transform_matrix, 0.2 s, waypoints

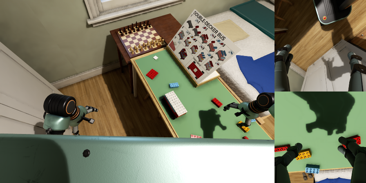R 332 -554 103, 0 1 -100, 92 39 1, 85, tips 0 -52 145, 12 50 146, -12 50 147. L 258 256 197, 0 0 -100, -93 36 0, 126, tips 0 75 145, 12 -74 147, -12 -74 147. Base. Camera 115 0 817, 46 1 -89, 2 -100 0
right matrix: -0.389 0.921 0.004 0.332 0.921 0.389 0.006 -0.554 0.004 0.006 -1.000 0.103; gripper: 0.085; thumb: 0.000 -0.052 0.145; index: 0.012 0.050 0.146; middle: -0.012 0.050 0.147
left matrix: -0.362 -0.932 -0.004 0.258 -0.932 0.362 0.002 0.256 -0.001 0.004 -1.000 0.197; gripper: 0.126; thumb: 0.000 0.075 0.145; index: 0.012 -0.074 0.147; middle: -0.012 -0.074 0.147
base: 0.000 0.000 0.000

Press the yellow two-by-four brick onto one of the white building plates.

right matrix: -0.483 0.876 0.003 0.313 0.876 0.483 0.003 -0.605 0.001 0.004 -1.000 0.091; gripper: 0.087; index: 0.012 0.051 0.146; middle: -0.012 0.051 0.147
left matrix: -0.362 -0.932 -0.004 0.258 -0.932 0.362 0.002 0.256 -0.001 0.005 -1.000 0.197
